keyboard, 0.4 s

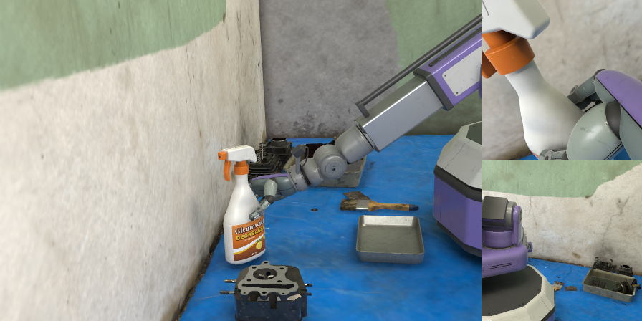R -25 463 1186, -62 52 -58, -68 0 73, 49, tips 14 15 122, 20 77 123, 4 79 123, -13 79 119, -28 76 107. Camera 591, -2 28 96, 100 7 0

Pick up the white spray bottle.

> a1 f3 q8 x15
